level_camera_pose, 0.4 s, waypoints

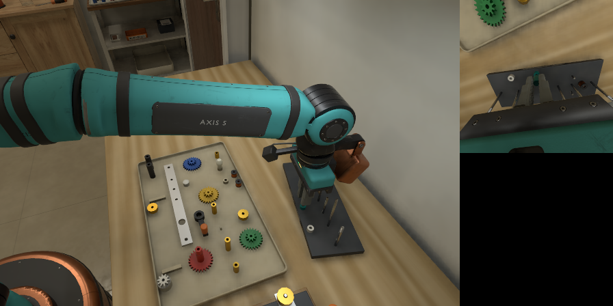R 145 525 408, 0 100 0, -18 0 98, 12. Camera 1381, -3 69 73, 100 4 0
R536631352500600500482500598012

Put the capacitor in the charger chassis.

R536632352500600500482500598000
